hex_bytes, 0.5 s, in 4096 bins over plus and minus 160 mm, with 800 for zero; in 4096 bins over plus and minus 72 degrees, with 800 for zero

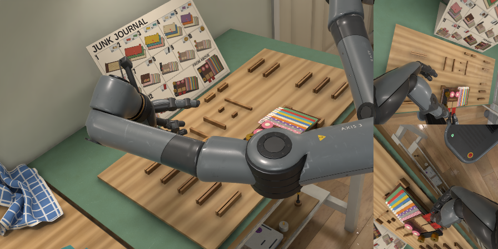R 209 732 819, -87 14 47, 13 99 -5, 0, tips 17 40 123, 24 53 125, 6 53 125, -14 43 56. L -85 595 803, 88 34 32, 43 -86 -28, 83, tips 17 3 123, 28 -96 125, 6 -97 125, -13 -40 67. Base. Camera 1581, -9 61 79, 99 14 0

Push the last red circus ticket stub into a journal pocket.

8217F387E800800800FFF7FE80C7F480080080080080080080080080080080080080080080023C800800800800800800800800800800800800800800800
